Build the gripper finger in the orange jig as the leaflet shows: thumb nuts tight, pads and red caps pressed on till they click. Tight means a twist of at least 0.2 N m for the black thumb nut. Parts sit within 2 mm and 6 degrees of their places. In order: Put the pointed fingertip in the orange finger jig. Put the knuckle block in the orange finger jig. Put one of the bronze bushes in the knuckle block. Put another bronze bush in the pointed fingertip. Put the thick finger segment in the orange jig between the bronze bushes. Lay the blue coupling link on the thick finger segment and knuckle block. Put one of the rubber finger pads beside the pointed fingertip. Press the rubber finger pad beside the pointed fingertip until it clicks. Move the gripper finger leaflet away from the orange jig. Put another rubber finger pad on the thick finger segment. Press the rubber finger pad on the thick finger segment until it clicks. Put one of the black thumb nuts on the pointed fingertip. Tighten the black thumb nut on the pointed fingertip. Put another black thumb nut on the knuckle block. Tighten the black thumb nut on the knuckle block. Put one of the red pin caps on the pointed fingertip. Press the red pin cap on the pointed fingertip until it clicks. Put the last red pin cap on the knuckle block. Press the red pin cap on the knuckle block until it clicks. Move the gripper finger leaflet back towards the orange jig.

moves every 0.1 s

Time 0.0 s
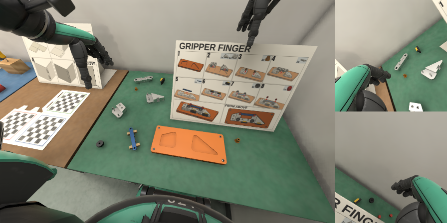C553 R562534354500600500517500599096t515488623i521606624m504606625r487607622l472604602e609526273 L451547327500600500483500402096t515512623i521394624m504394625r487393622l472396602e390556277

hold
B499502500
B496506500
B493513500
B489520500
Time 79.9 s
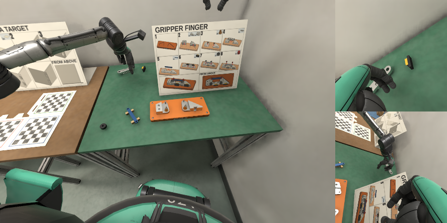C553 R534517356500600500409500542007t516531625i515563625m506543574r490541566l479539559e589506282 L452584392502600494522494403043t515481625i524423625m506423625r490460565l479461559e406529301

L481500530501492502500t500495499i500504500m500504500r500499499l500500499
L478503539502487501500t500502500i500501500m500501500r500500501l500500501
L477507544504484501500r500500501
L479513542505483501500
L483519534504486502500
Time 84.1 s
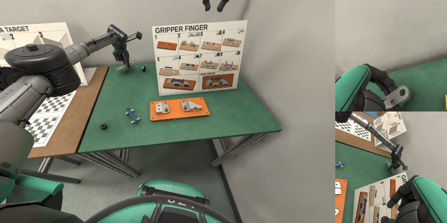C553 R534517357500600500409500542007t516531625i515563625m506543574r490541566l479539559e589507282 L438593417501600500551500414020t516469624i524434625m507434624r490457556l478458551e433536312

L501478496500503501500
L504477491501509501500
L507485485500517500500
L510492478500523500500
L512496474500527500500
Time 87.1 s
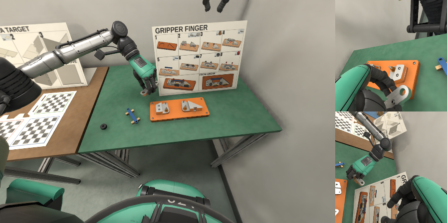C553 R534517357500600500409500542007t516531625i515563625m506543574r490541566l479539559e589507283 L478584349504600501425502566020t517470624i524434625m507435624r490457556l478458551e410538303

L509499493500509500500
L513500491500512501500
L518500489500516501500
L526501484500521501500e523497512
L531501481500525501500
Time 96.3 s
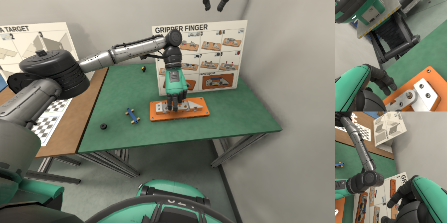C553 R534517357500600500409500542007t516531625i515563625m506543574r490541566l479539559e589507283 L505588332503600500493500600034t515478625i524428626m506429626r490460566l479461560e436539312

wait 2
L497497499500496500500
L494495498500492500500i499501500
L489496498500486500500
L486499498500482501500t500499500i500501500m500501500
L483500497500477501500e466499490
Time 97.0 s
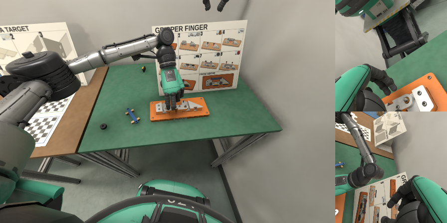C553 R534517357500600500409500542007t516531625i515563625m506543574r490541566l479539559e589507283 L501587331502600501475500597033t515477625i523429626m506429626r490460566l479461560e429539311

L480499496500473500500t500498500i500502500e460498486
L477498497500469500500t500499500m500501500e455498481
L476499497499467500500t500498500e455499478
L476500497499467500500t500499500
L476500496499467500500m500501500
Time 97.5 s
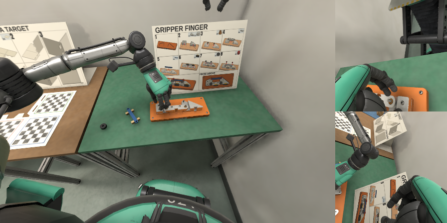C553 R534517357500600500409500542007t516531625i515563625m506543574r490541566l479539559e589507283 L492586330501600501434500575030t515475625i524431626m506430626r490460566l479461560e408538301

L476500497500467500500
L476501496500467500500i500501500
L476500496500468500500
L476499497499468500500
L476499497499467499500
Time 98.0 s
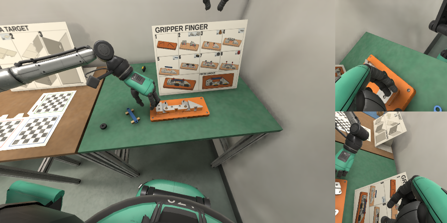C553 R534517356500600500409500542007t516531625i515563625m506543574r490541566l479539559e589506283 L478586328500600501402499521029t515475625i523432626m506431625r490460566l479461560e390536285

L476500497499467499500
L476500496500467500500
L477500496500468500500
L479500496500469500500
L481502497499472500500
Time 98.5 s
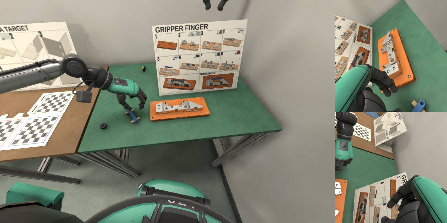C553 R534517356500600500409500542007t516531625i515563625m506543574r490541566l479539559e589506283 L467586326500600500404500470029t515475625i523432626m506431625r490460566l479461560e379533266

L483508498499477500500
L486515499499482500500
L491519500500489500500
L495520499500495500500
L498513499
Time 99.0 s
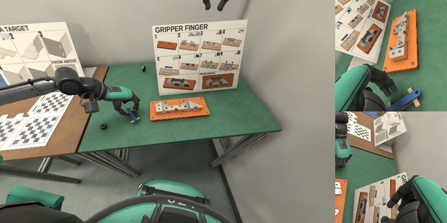C553 R534517356500600500409500542007t516531625i515563625m506543574r490541566l479539559e589506283 L461593326501600499419500442029t515475625i523432626m506431625r490460566l479461560e377532259

hold
L500500500
hold
hold
L501504500
L502508500
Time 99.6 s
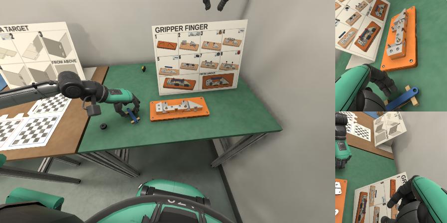C553 R534517356500600500409500542007t516531625i515563625m506543574r490541566l479539559e589506283 L460595325501600500419500441029t515475625i523432626m506431625r490460566l479461560e377532259

L502510500
L501508500500499500500
hold
hold
hold
L500500500t500494500i500506500m500506500
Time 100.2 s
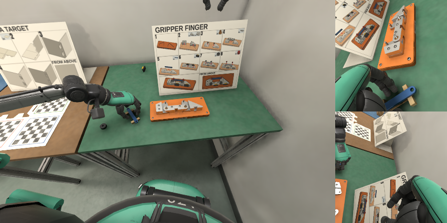C553 R534517356500600500409500542007t516531625i515563625m506543574r490541566l479539559e589506283 L461599325500600500420500441028t515475625i523432626m506431625r490460566l479461560e377533260

Lm500511500
Lt500494500i500507500m500506500
Lt500495500i500506500m500505500
Lt500495500
Lt500496499i500503499m500504499
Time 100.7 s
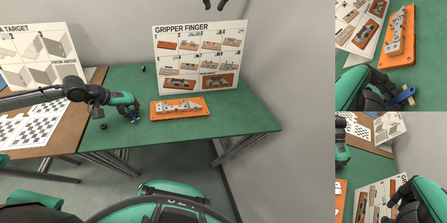C553 R534517356500600500409500542007t516531625i515563625m506543574r490541566l479539559e589506283 L461599325500600500420500441012t515467625i524441626m506440626r490460566l479461560e377533260

Lt501492497i499504498m500505498r500499498l500500498
Lt501490497i499505498m500506498r500500497l501500497
Lt501491497m500504498
Lt501489496i499505498m500505497r500500497l501499497
L501497500r500500497
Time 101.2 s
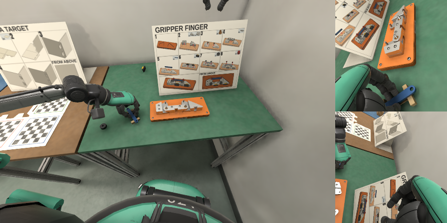C553 R534517356500600500409500542007t516531625i515563625m506543574r490541566l479539559e589506283 L461599325500600500420500441010t515466624i523442625m506442625r490460562l479460556e377533260

L501493500r500500497l500500498
L500490500i499506498m499506498r500500497l500500498
L499489500t500489497l500500498
L500489500r500499497l500499498
L501489500l500499498
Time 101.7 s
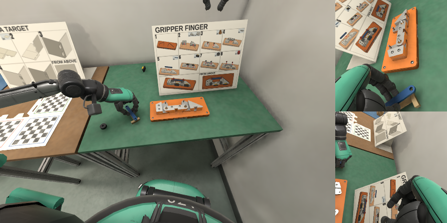C553 R534517356500600500409500542007t516531625i515563625m506543574r490541566l479539559e589506283 L461594326501600500420500441009t515466624i523442625m506442625r491459558l479460553e377532259

L500492500
L500495500r499499499l500499499
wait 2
Lr500499499
L500499500
L503490500500499500500
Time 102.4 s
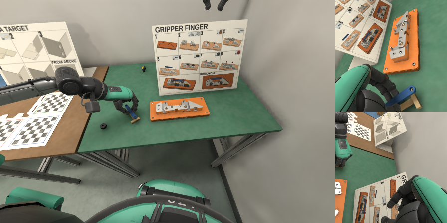C553 R534517356500600500409500542007t516531625i515563625m506543574r490541566l479539559e589506283 L461592326500600500420500441009t515466624i523442625m506442625r490458556l478459551e377532259

L507482501500496500500
L517484504500490500500
L527492508500483500500
L534497511500480500500e516506540
L534498512500481500500e518505541
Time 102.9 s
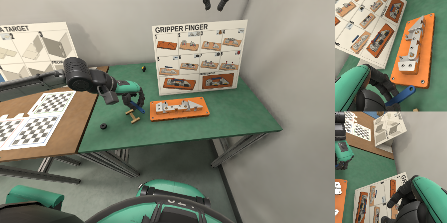C553 R534517357500600500409500542007t516531625i515563625m506543574r490541566l479539559e589506283 L471587328501600499433500426009t515466624i523442625m506442625r490458556l478459551e380534269

L527499510501484500500e517503534
L520500506500488500500
L516499505501490500500
L516500505500490500500
L520501506500487500500
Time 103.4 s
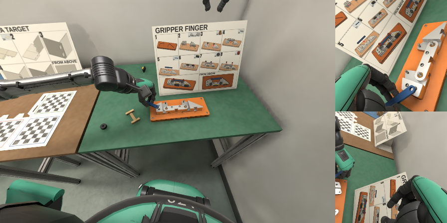C553 R534517357500600500409500542007t516531625i515563625m506543574r490541566l479539559e589507283 L482587332501600500451500413009t515466624i523442625m506442625r490458556l478459551e389536283

L524500507500485500500
L524499507500487500500
L520499506501489500500
L517499505501490500500
L517499505500490500500
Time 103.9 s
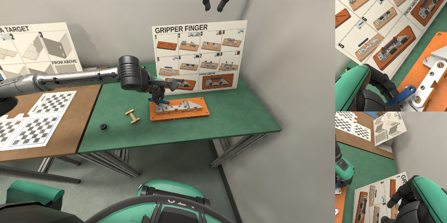C553 R534517357500600500409500542007t516531625i515563625m506543574r490541566l479539559e589507282 L491587335501600500470500405009t515466624i523442625m506442625r490458556l478459551e400539295

L522499507500487500500
L528500510500483500500e540502527
L531501510500481501500
L530502510500482501500
L522508507501486500500
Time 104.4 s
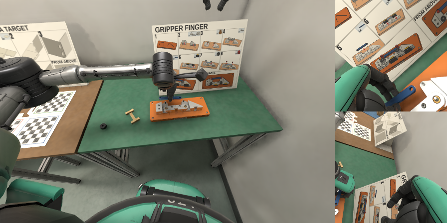C553 R534517356500600500409500542007t516531625i515563625m506543574r490541566l479539559e589506282 L505587340501600499499499400009t515466624i523442625m506442625r490458556l478459551e419540307

L513513503501492500500
L504511500500496500500
L501504500
hold
hold
hold
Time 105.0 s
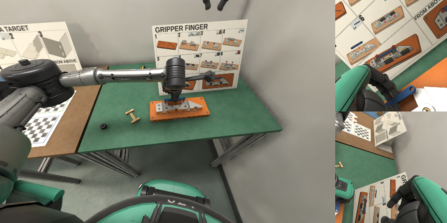C553 R534517356500600500409500542007t516531625i515563625m506543574r490541566l479539559e589506282 L509591341501600500507500400009t515466624i523442625m506442625r490458556l478459551e425542309

L500501500
L500502500500500501500i500505499m500506497r500499500
L501502500500500502500
L501501500
hold
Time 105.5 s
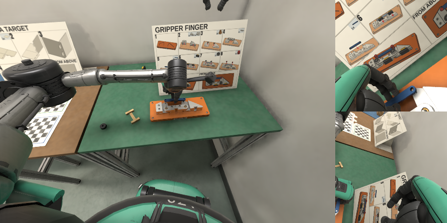C553 R534517356500600500409500542007t516531625i515563625m506543574r490541566l479539559e589506282 L509592341499600500507500400009t515466624i524442626m506442625r490457556l478459551e426543309

hold
hold
L499501499500499499500
L498502499500498498500
L499502500
L499502500
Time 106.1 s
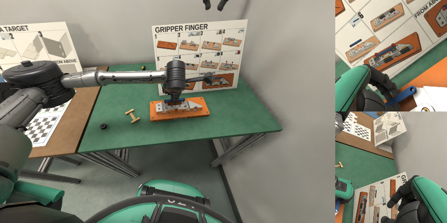C553 R534517356500600500409500542007t516531625i515563625m506543574r490541566l479539559e589506283 L509593341501600500509500400009t515466624i524442626m506442625r490457556l478459551e425543309

hold
L500501499
L501500499
hold
L501501500
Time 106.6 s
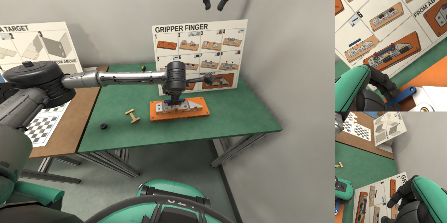C553 R534517356500600500409500542007t516531625i515563625m506543574r490541566l479539559e589506282 L509593341501600500509500400009t515466624i524442626m506442625r490457556l478459551e425544309

hold
L500501501
hold
hold
L499500500
L499502499
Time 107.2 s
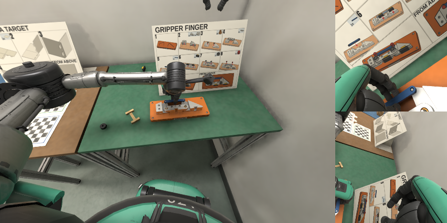C553 R534517356500600500409500542007t516531625i515563625m506543574r490541566l479539559e589506283 L509594341501600500509500400009t515466624i524442626m506442625r490457556l478459551e425544309

L500503499
L500503499
hold
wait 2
L500501500t501490497
L500503500t501492498i499504499m500504499
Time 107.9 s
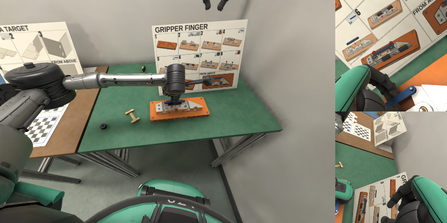C553 R534517356500600500409500542007t516531625i515563625m506543574r490541566l479539559e589506282 L509595341501600500509500400009t515466624i524442626m506442625r490457556l478459551e425544309

Lt500497499i500501499m500501499
Lt500501500i500499500m500499500
Lt500501500i500499500m500499500
Lt500502500i500498500m500498500
Lt500502500i500497500m500498500
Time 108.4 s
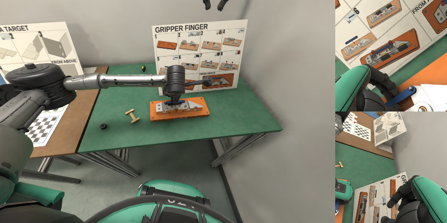C553 R534517356500600500409500542007t516531625i515563625m506543574r490541566l479539559e589506282 L509596341501600500509500400013t515468624i524440626m506440625r490457556l478459551e425545309

Li500498500
Lt500502500
L500499499
L500495499
L500489499
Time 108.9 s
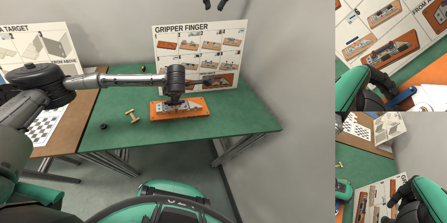C553 R534517356500600500409500542007t516531625i515563625m506543574r490541566l479539559e589506282 L509595341501600500509500400017t515470624i524438626m506439625r490457556l478459551e425545309

L500486500i500499500m500499500r500500501l500500501e499491501
L500486500t500499500i500498500r500502503
L501487500i500499500m500499500r500501503l501502505
L501488500m500499500r500502507l500501503
L500492501l501503504
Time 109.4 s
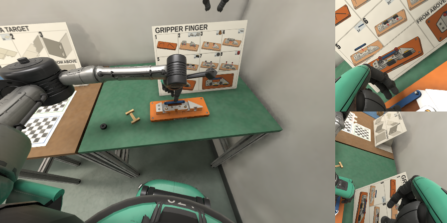C553 R534517357500600500409500542007t516531625i515563625m506543574r490541566l479539559e589507283 L509588341501600500509500400017t515470624i524437626m506437625r490459562l478460555e425542309

L500497500r500501505l501502503
Ll501501503
hold
Lr500500501
Lt500501501i500498501
Lt500510502i499487502m499507494
Lt500525502i497473502m499518476
